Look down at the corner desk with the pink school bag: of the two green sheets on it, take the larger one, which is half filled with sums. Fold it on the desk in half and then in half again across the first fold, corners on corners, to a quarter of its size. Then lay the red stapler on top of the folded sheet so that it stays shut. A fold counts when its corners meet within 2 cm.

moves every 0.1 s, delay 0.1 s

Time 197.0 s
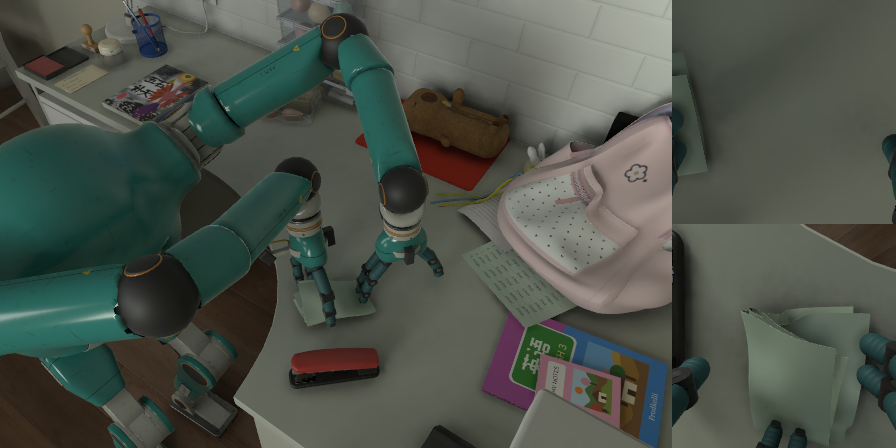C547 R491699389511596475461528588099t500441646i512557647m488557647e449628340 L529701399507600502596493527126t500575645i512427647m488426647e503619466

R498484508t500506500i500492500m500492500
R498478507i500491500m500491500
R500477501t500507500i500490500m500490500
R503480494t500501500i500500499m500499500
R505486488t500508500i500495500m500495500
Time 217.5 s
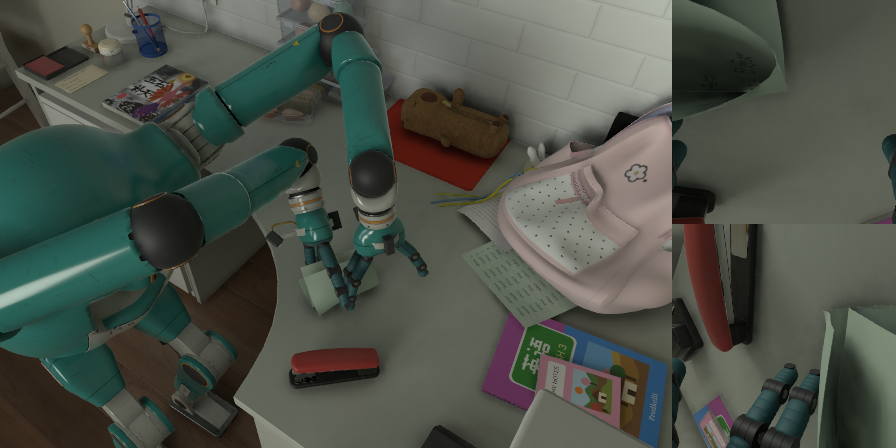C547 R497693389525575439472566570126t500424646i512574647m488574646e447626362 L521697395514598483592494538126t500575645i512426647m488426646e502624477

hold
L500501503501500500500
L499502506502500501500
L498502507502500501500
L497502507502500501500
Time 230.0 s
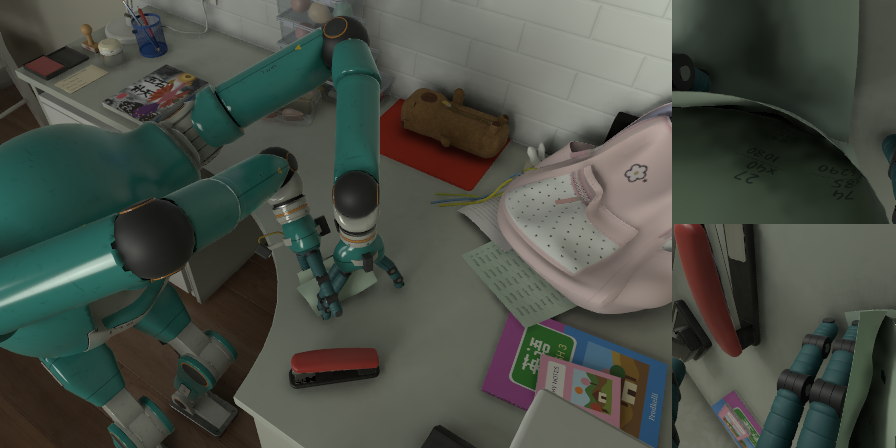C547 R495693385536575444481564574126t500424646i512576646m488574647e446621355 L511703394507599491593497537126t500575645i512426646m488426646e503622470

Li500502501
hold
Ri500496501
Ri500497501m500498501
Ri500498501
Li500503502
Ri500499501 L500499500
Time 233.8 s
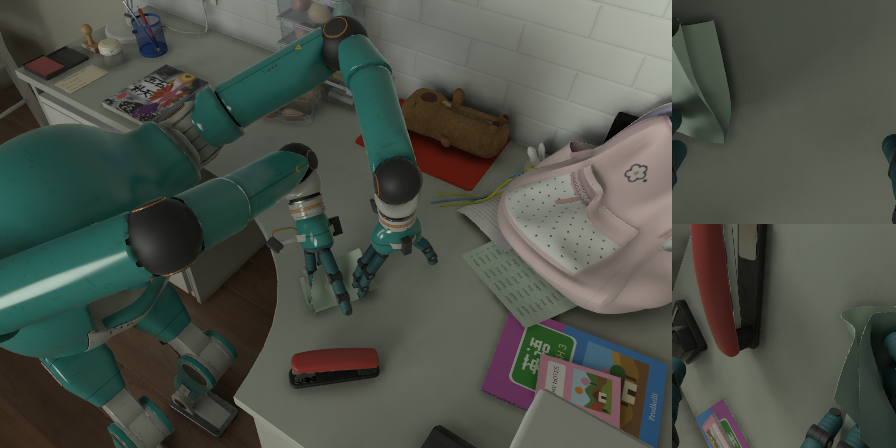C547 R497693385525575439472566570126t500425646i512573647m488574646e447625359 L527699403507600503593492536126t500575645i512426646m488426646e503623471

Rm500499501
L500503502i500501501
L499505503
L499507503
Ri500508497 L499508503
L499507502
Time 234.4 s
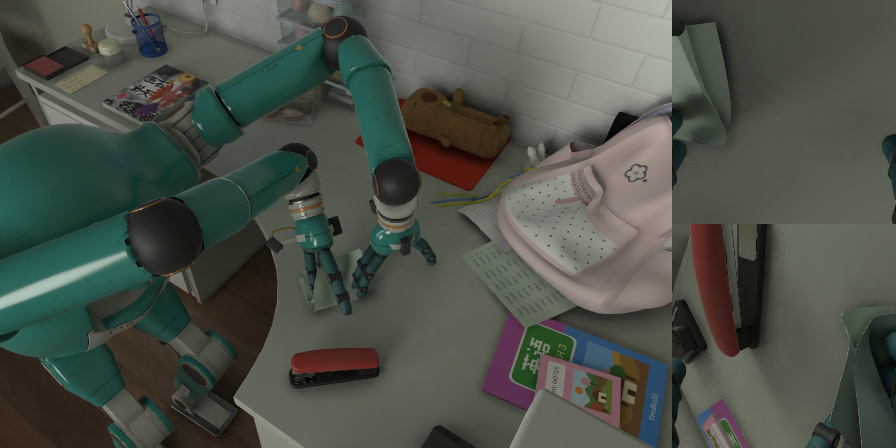C547 R497693385526575439472566570126t500425646i512574647m488574647e447625359 L527701404507600502593493537126t500575645i512426647m488426646e503623472

L500507501501500499500
L500507501
Ri500508496 L500506501i500501500
Rm500498501
hold
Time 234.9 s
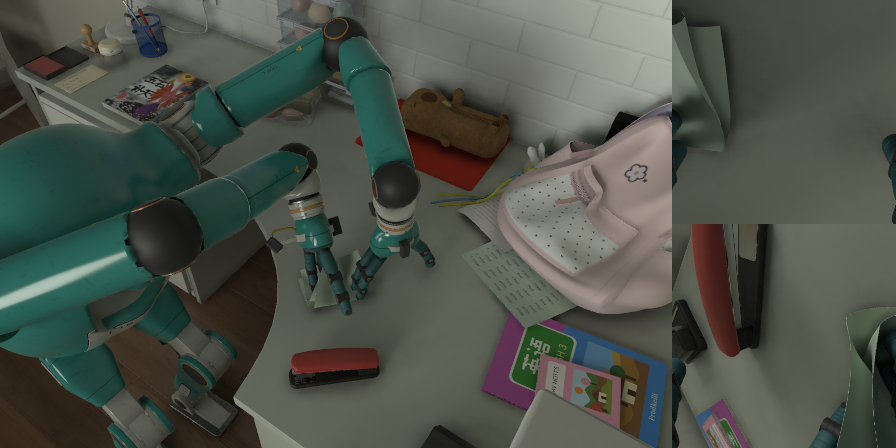C547 R497693385526575439471566570126t500425646i512574647m488575646e447625359 L526702404507600503593493537126t500575645i512426646m488426646e503623472

hold
R499500501m500498501
R497495502m500497501
R492493504i500506497
R486494506i500502499 Li500502501
R479495507i500496502m500501500e495488504
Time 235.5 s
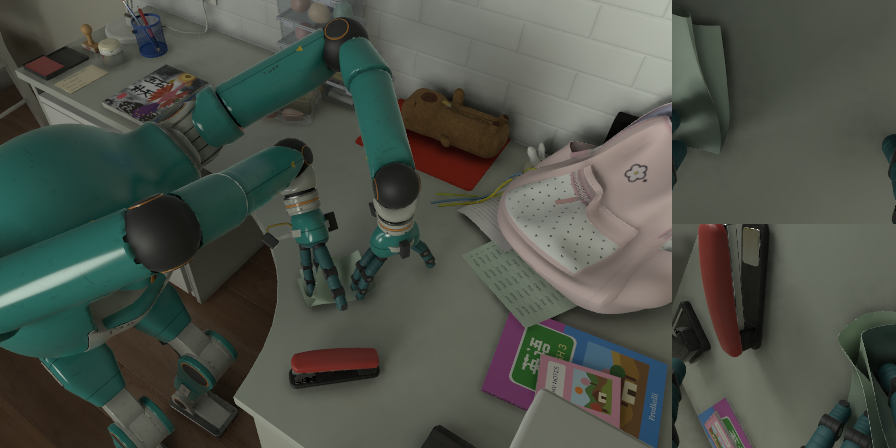C547 R495691387526575439472567569126t500424646i512581644m488572647e447624360 L526702404507600503593493537126t500575645i512425646m488426646e503624472

R474494508i500494503m500502499e494486502
R473492508i500494503
R474491508 Li500503502
R479491505
R485491503
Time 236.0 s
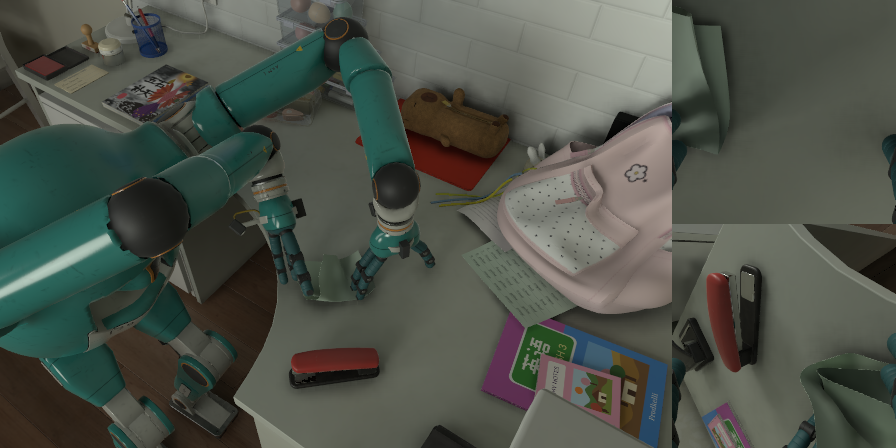C547 R481687391526574438472567569126t500424646i512575647m488574647e444618360 L526702404507600503593493537126t500575645i512425646m488426646e503624472

R492494501
hold
hold
Li500503501
R501499500
R502491497502500501500
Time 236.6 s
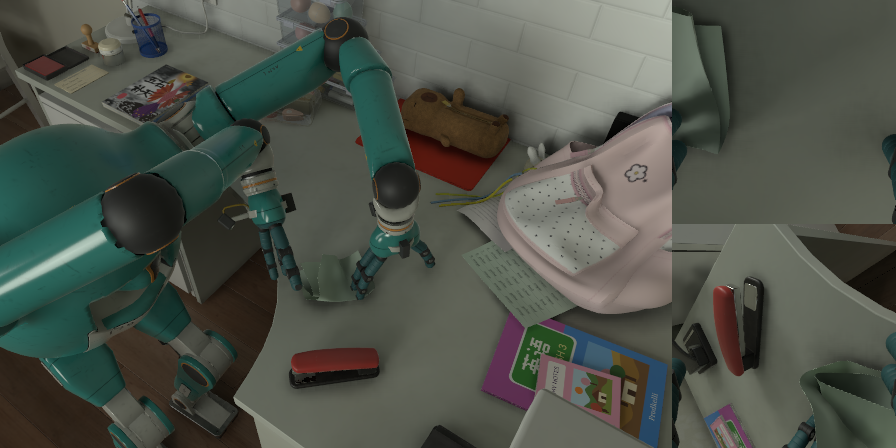C547 R478685391526574438472567569126t500424646i512574647m488574646e443616360 L526702404507600503593493537126t500575645i512425647m488426646e503624472

R504481493505500502500
R511473489509500504500
R519469488511500505500 Li500504501
R528473490512500505500e498495479
R535481493512500505500e501502488 Li500504502
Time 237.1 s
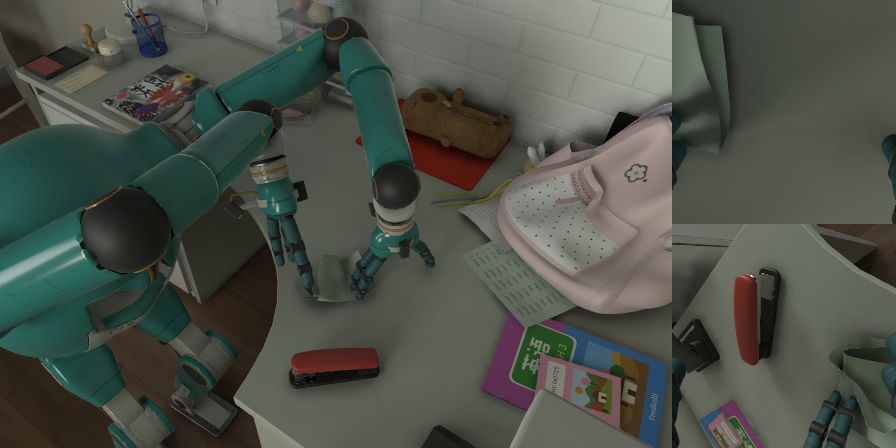C547 R484673387521584450468555577126t500424646i512574647m488574646e442612350 L526702404507600503593493537126t500575645i512426646m488426646e503624472

R540492496510500505500e506512499
R541503499509500504500e509518508
R534517503506500502500
R525527505504500501500
R512528504
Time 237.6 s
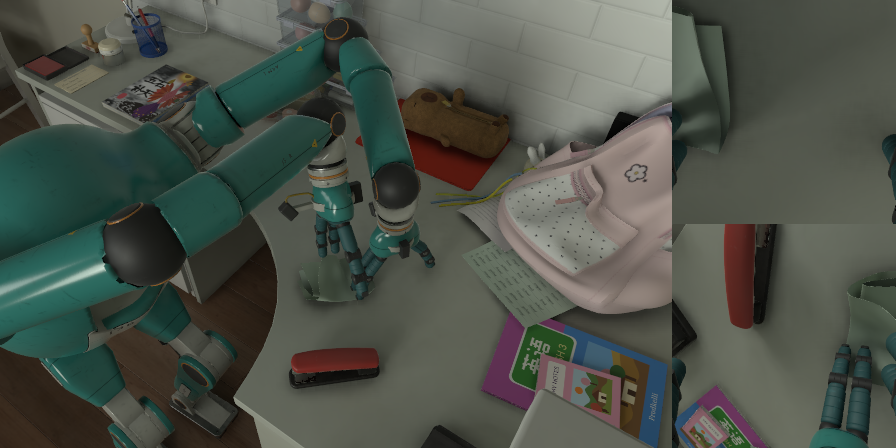C547 R503674386514592464465538585126t500424646i512574647m488574646e445618350 L526702404507600503593493537126t500575645i512426647m488426646e503624472

R502523502
R495519501
R491517500
R489517499
R489517500e501502492
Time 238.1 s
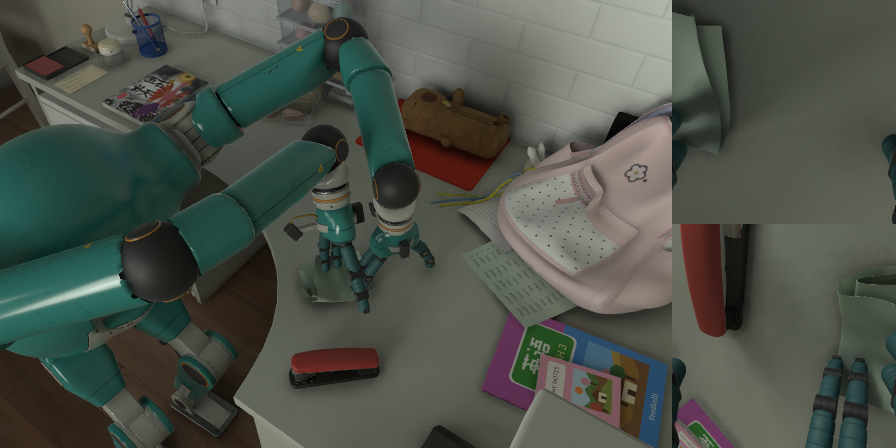C547 R502685387514593465465537586126t500424646i512574647m488574646e448625350 L526702404507600503593493537126t500575645i512426647m488426646e503624472

R490517500e500501493 Li500505501
R491517500
R493516500
R495513501
R497508501
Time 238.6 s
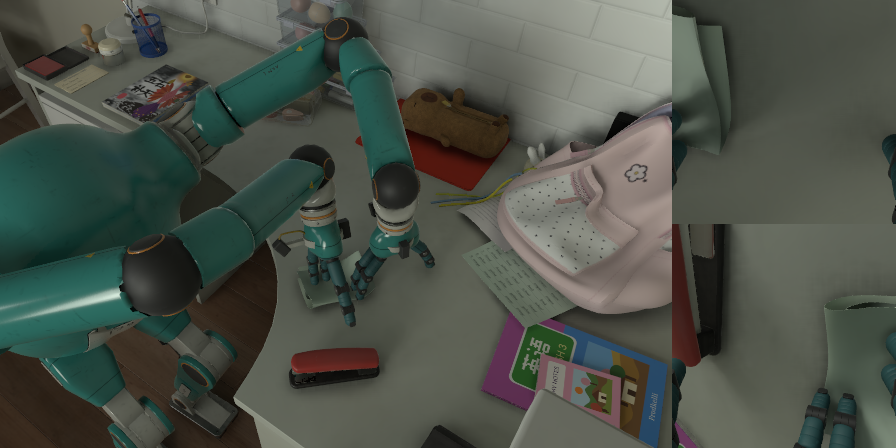C547 R497694387514593465465538586126t500424646i512574647m488574646e449627346 L526703404507600503593493537126t500575645i512426646m488426646e503624472

Li500505502
hold
hold
L501499501i500505503
L501495501
L502492500
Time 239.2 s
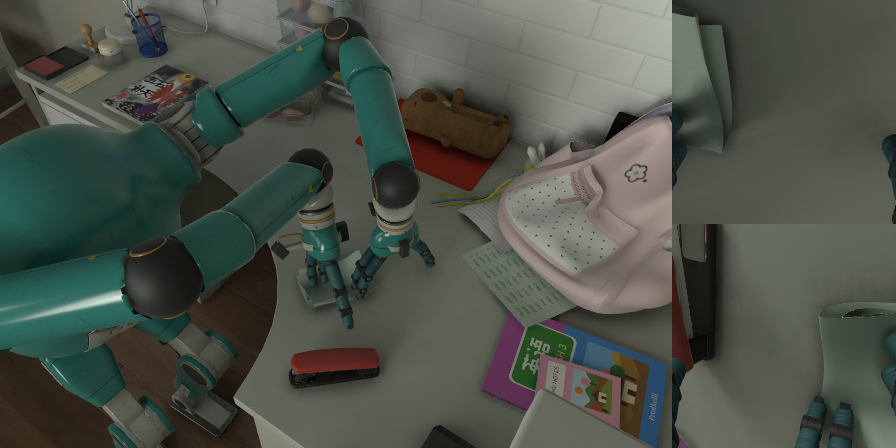C547 R497696387514593465465537586126t500424646i512574647m488574646e449628346 L526702404507600503593493537126t500575645i512427647m488426646e503624472

L503488499i500502501
L504485501i500498499
L506483504i500496498
L507483508
L506484509
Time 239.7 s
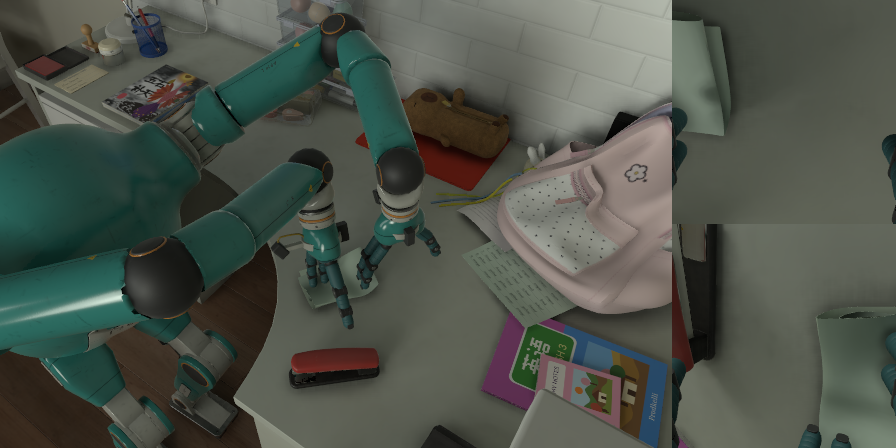C547 R497696387514593465465537586126t500424646i512574647m488574646e449628346 L528696405508600503593492537126t500575645i512428648m488426646e502622474

L504491506
L501497502
hold
hold
L498499507500500499500
L497499515501500498500
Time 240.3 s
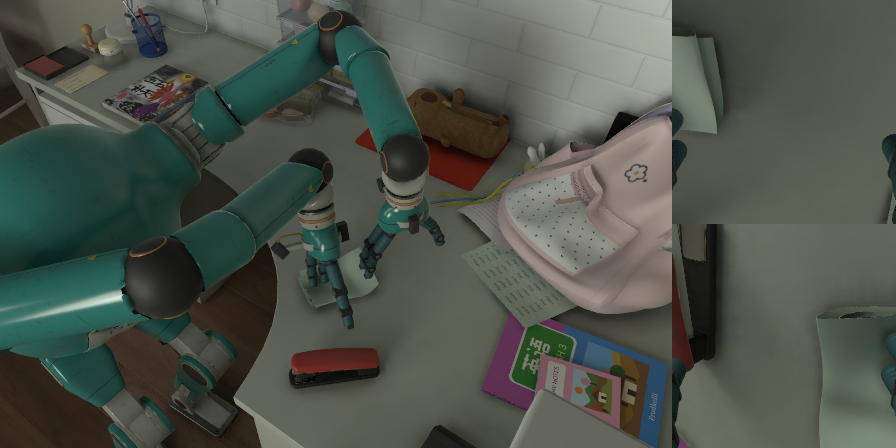C547 R497696387514593465465537586126t500424646i512574647m488574646e449628346 L530691408508600503593491536126t500575645i512426647m488426646e501623476

L496503517501500498500
L495508513501500498500
L497511509
L499513506
L501513505
